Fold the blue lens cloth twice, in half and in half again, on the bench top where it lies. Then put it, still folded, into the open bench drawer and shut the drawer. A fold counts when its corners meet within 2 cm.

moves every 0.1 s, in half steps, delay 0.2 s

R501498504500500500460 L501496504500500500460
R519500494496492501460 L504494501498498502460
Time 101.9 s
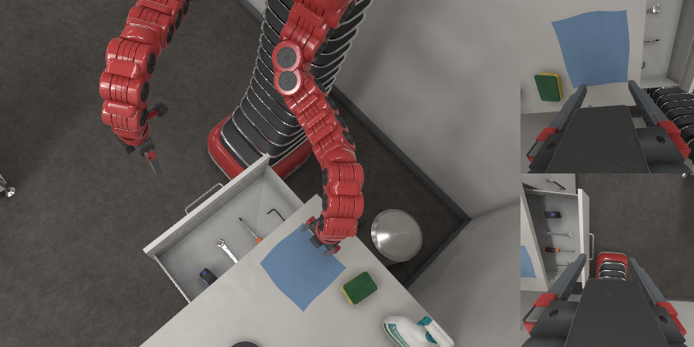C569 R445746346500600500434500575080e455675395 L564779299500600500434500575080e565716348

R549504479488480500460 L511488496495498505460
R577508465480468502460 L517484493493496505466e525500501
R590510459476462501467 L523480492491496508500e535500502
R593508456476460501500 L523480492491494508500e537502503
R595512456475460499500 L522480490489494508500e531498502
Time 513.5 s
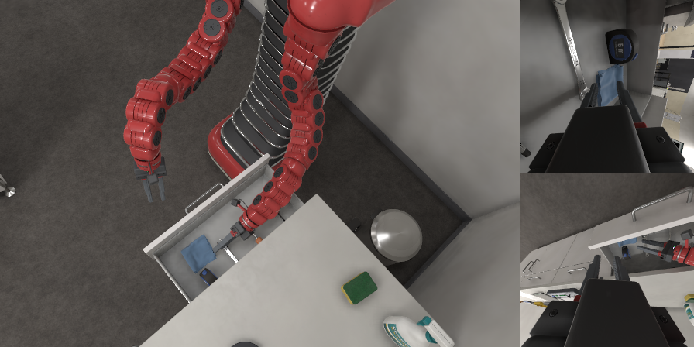C569 R448783329504591458597506522025e460739401 L492843303438562451453421460035e562793378

L500462498531480490500
L504474499523486493500
L502484502
hold
L498496502502500500500
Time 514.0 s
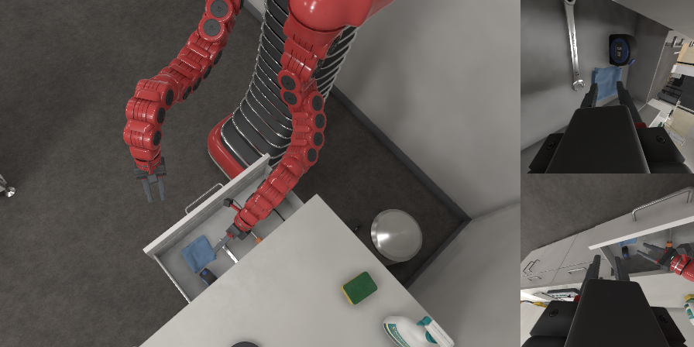C569 R448783329504591458597506522025e460739401 L493837302448573457455433441035e559786372

hold
R499498504500500500475 L500490502500500498525
R499500508498500500500 L506460503500498498500
R502502516496498501500 L511424505
R505502522496496501500 L514396502502498500500
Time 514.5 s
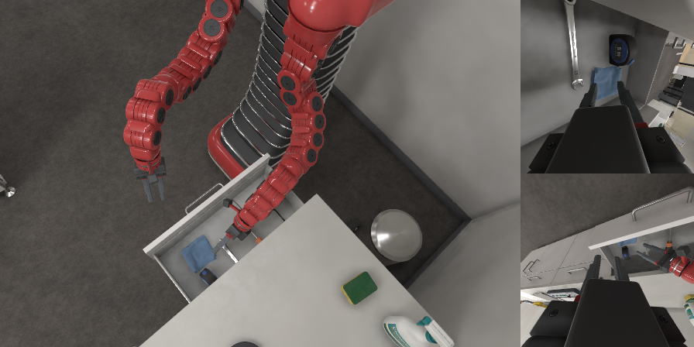C569 R448783329504591458597506522016e460739401 L493836302448574458455434440045e559785371

R505504524496496501500 L517388504502498498500e523440475
R505506524496496499500 L516388502504498497500e520436471
R505508524496496499500 L519390504504498497500
R512508529496494499500 L525388503504498499500
R517514534496494499500 L537392507502498500500
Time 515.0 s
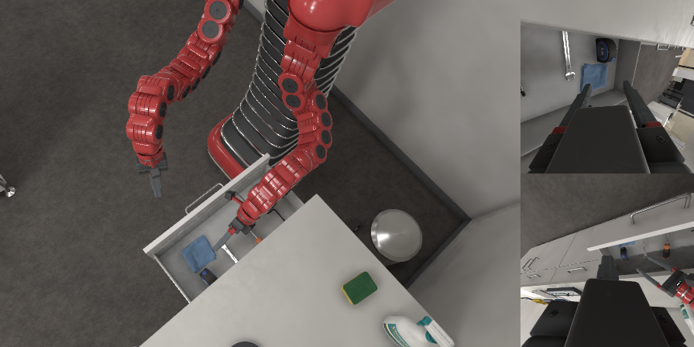C569 R449784333504589455597507524000e458744405 L496815303451575457455435439060e563775368

R525516539494492497500 L558402512502496498500
R532516540489492495500 L577408514502492500500
R536522544489490495500e508560547 L593420516502492500500
R542524545487488496500 L603432516502492500500
R547526548487488496500 L609438517502492500500e579464520
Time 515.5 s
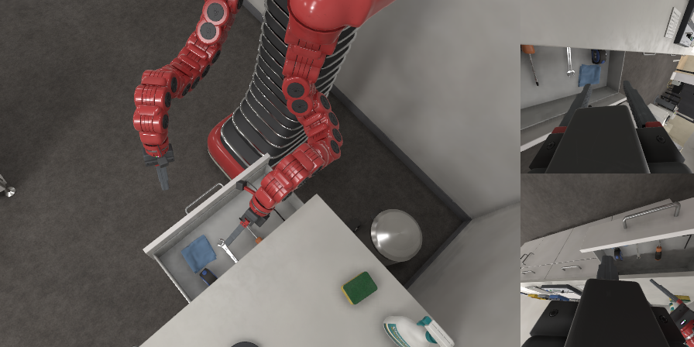C569 R454788341508586450595507529000e458755415 L508792304453576455457436436060e574762365

R549528548489488493500 L609440517502492500500e586452527
R549528550489488493500 L610440519502490500500e587444531
R549528548489488493500 L610442521500492500500e583446533
R551532548487488494500 L612444521500490500500e583442543
R553534545489488493500 L614450523500492502500e581454548
